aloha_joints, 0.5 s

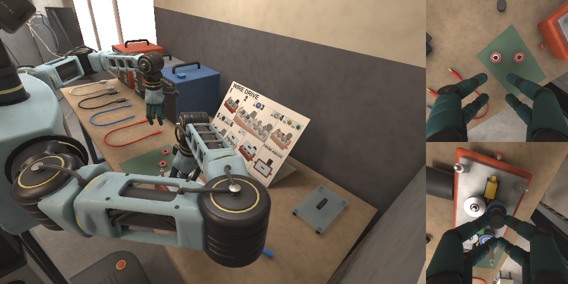R joints 101 58 -104 128 -82 78 52, 360 -152 945, -7 12 -99, -96 -29 3, 18, tips 18 -17 130, 19 17 130, -19 5 126, -19 -5 126. L joints 91 45 -82 110 -87 98 -65, 439 151 1002, 0 0 -100, -64 -77 0, 28, tips 19 22 131, 19 -22 131, -19 -21 131, -19 22 131. Torso joints 686. Base. Camera 92 -562 1456, 55 60 -58, 76 -65 6
[1.587, 0.792, -1.437, 1.926, -1.516, 1.702, -1.128, 0.25, 0.019, 0.022, 0.131, 0.019, -0.022, 0.131, -0.019, -0.021, 0.131, -0.019, 0.022, 0.131, 1.761, 1.008, -1.809, 2.231, -1.430, 1.355, 0.901, 0.16, 0.018, -0.017, 0.130, 0.019, 0.017, 0.130, -0.019, 0.005, 0.126, -0.019, -0.005, 0.126, 0.686, 0.000, 0.000, 0.000]

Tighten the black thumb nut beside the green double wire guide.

[1.587, 0.790, -1.437, 1.926, -1.517, 1.702, -1.126, 0.25, 0.019, 0.022, 0.131, 0.019, -0.023, 0.131, -0.019, -0.021, 0.130, -0.019, 0.021, 0.131, 1.763, 1.040, -1.809, 2.261, -1.491, 1.319, 1.388, 0.03, 0.019, 0.009, 0.118, 0.017, -0.021, 0.107, -0.019, -0.019, 0.110, -0.019, 0.019, 0.110, 0.686, 0.000, 0.000, 0.000]
